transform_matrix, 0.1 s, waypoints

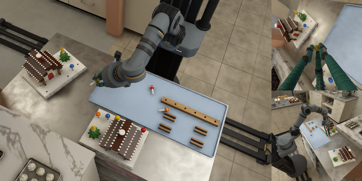R 578 -161 132, -11 -60 -79, -94 33 -12, 23. Base. Camera 1061 177 1008, -50 -16 -85, -43 90 8
matrix: -0.330 -0.937 -0.110 0.578 -0.730 0.328 -0.600 -0.161 0.599 -0.118 -0.792 0.132; gripper: 0.023
base: 0.000 0.000 0.000

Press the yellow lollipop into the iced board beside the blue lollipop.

matrix: -0.181 -0.978 -0.108 0.577 -0.732 0.207 -0.649 -0.176 0.657 -0.039 -0.753 0.131; gripper: 0.013
